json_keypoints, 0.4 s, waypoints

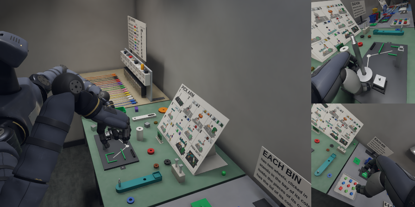R 421 -300 364, 0 0 -100, 98 19 0, 23, tips 14 21 124, 15 74 125, 6 43 74, -10 40 66, -21 39 59. L 416 224 38, -13 -46 -88, -83 54 -16, 28, tips 15 -16 124, 15 -73 125, 6 -45 62, -10 -43 56, -22 -42 51. Base. Camera 426 -872 788, 17 87 -47, 98 -18 1
{"right": {"points": [420.6, -300.5, 484.0, 399.6, -304.4, 364.0, 441.6, -296.1, 364.0], "thumb": [14.5, 20.7, 124.1], "index": [14.8, 73.6, 125.1], "middle": [6.4, 43.3, 74.0], "ring": [-9.8, 39.9, 65.7], "little": [-21.1, 38.7, 59.3]}, "left": {"points": [431.7, 278.9, 143.1, 396.3, 236.8, 33.8, 435.8, 211.0, 41.4], "thumb": [15.4, -16.2, 124.2], "index": [15.2, -72.6, 125.2], "middle": [6.3, -45.3, 62.4], "ring": [-10.0, -43.0, 55.8], "little": [-22.0, -42.1, 50.7]}, "base": [0.0, 0.0, 0.000]}

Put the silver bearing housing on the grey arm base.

{"right": {"points": [420.8, -300.6, 483.9, 399.6, -304.5, 363.9, 442.0, -296.2, 363.9], "thumb": [14.6, 20.6, 124.2], "index": [14.8, 73.3, 125.1], "middle": [6.3, 43.7, 73.4], "ring": [-9.9, 40.0, 65.7], "little": [-20.8, 38.6, 59.2]}, "left": {"points": [431.6, 278.9, 142.9, 395.0, 237.7, 33.3, 437.3, 210.0, 41.5], "thumb": [15.4, -12.7, 124.3], "index": [15.0, -75.6, 125.5], "middle": [6.4, -44.9, 62.6], "ring": [-10.3, -42.4, 56.1], "little": [-21.5, -41.7, 51.0]}}
